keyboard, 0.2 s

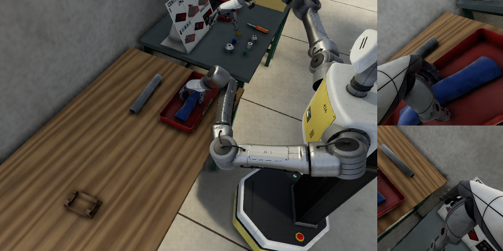R 209 734 1206, 0 100 0, -98 0 17, 104, tips 9 -10 133, 25 112 135, 7 113 135, -11 113 131. L 71 957 930, 0 100 0, 89 0 -46, 60, tips 12 -13 134, 25 -89 135, 6 -89 135, -12 -89 131. Base. Camera 1803, 4 78 62, 100 -5 0

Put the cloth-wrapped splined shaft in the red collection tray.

L> a2 r22 x1
